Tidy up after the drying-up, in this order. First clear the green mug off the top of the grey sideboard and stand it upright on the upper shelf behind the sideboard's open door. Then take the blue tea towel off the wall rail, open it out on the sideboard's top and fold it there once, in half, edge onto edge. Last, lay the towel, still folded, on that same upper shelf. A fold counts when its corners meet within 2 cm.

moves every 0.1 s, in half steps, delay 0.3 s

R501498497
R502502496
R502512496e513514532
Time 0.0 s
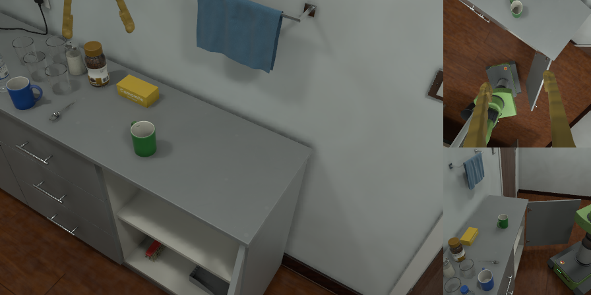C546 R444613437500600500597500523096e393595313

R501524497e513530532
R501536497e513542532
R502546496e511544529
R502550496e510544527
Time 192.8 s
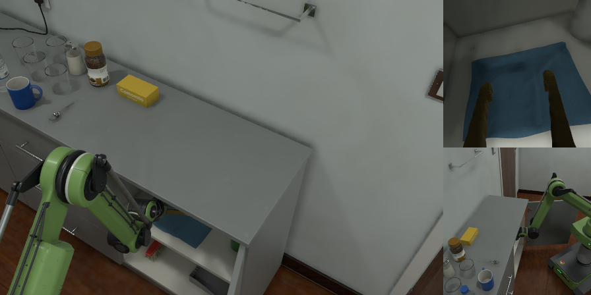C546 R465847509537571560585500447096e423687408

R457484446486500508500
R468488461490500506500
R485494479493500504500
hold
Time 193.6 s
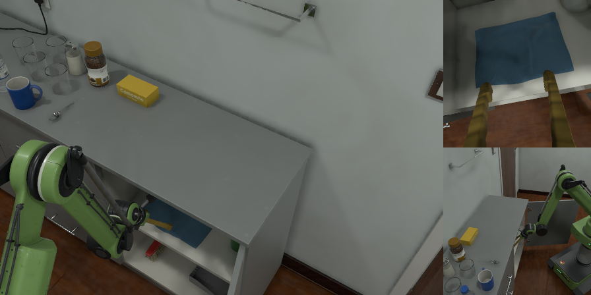C546 R450841489530583548585500447096e416673398

R493484485
R484468470
R471450454498500501500
R466442446
R463432436498500501500
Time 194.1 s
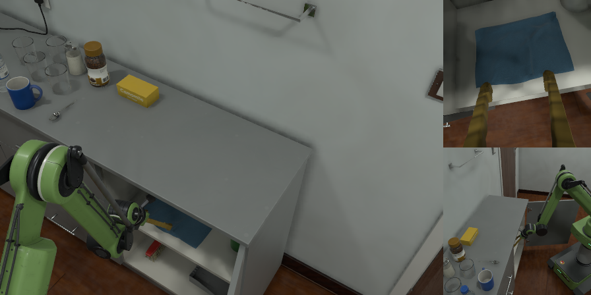C546 R450840488529583547585500447096e416672397

R463428436
R462426439498500501500
R465424440
R467426443
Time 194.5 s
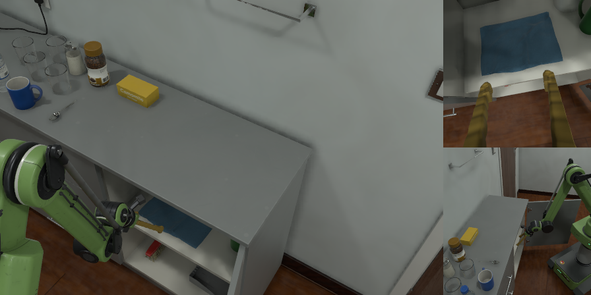C546 R443829477529584546585500447096e411660386

R468428445
R474444458498500501500
R483460468
R492480486
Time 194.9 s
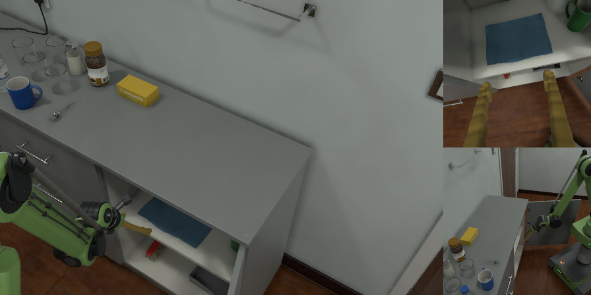C546 R435813464529584546585500447096e404647367

R497490495
hold
hold
hold
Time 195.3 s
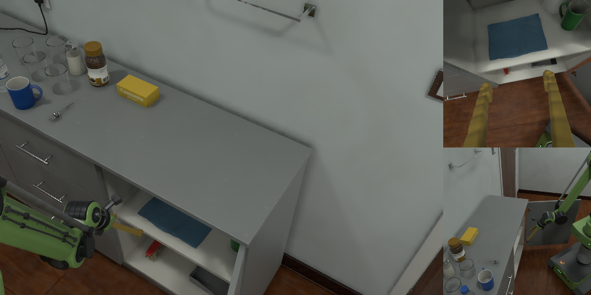C546 R431804458528585545585500447096e400641353

hold
hold
hold
hold
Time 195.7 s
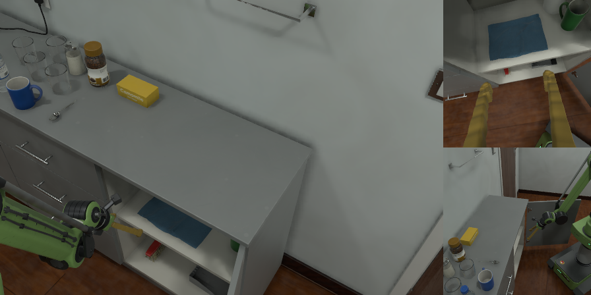C546 R431804458528585545585500447096e400641353

hold
hold
hold
hold
